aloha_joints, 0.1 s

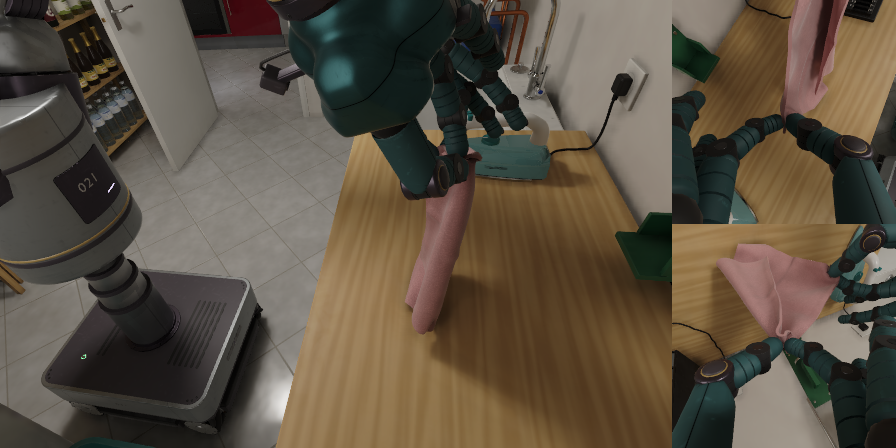R joints 16 44 17 66 -9 45 -87, 979 -244 1246, 45 35 -82, 6 91 41, 1, tips 0 -17 232, 37 137 228, 0 13 235, -37 124 232. L joints 8 59 25 67 -15 34 31, 976 -46 1128, 37 -53 -76, -89 -44 -12, 0, tips 0 16 231, 37 -124 232, 0 -11 233, -37 -124 233. Torso joints 219. Camera 935 -614 1489, -19 70 -69, 98 17 -9
[0.147, 1.035, 0.444, 1.172, -0.259, 0.590, 0.541, 0.00, 0.000, 0.016, 0.231, 0.037, -0.124, 0.232, 0.000, -0.011, 0.233, -0.037, -0.124, 0.233, 0.279, 0.764, 0.294, 1.146, -0.152, 0.785, -1.525, 0.01, 0.000, -0.017, 0.232, 0.037, 0.137, 0.228, 0.000, 0.013, 0.235, -0.037, 0.124, 0.232, 0.219]

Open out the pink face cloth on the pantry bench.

[0.096, 1.024, 0.400, 1.100, -0.309, 0.603, 0.521, 0.00, 0.000, -0.011, 0.218, 0.037, -0.124, 0.232, 0.000, 0.028, 0.211, -0.037, -0.124, 0.232, 0.229, 0.792, 0.240, 1.107, -0.172, 0.723, -1.424, 0.00, 0.000, -0.009, 0.229, 0.037, 0.142, 0.224, 0.000, -0.001, 0.229, -0.037, 0.125, 0.232, 0.219]
